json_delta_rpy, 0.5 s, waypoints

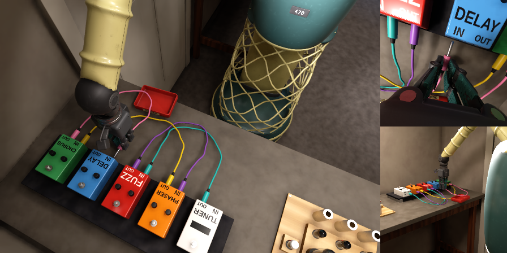R 808 -357 924, 0 0 -100, -4 -100 0, 13. Camera 1002 -72 1575, -42 -17 -89, -39 92 1

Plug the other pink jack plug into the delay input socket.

{"arm": {"position": {"x": 5.6, "y": -1.2, "z": 1.0}, "grip": 0.00}}
